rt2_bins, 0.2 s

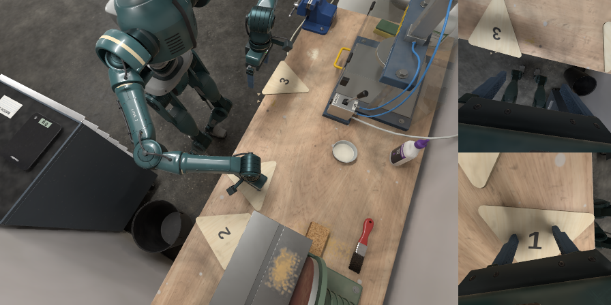R 548 -328 898, 0 0 -100, -99 12 0, 70. L 416 9 1089, 0 0 -100, 0 -100 0, 110. Camera 633 -510 1752, -24 28 -93, 88 47 -8

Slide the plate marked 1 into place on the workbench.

0 127 125 128 128 129 120 93 128 128 128 128 128 128 0
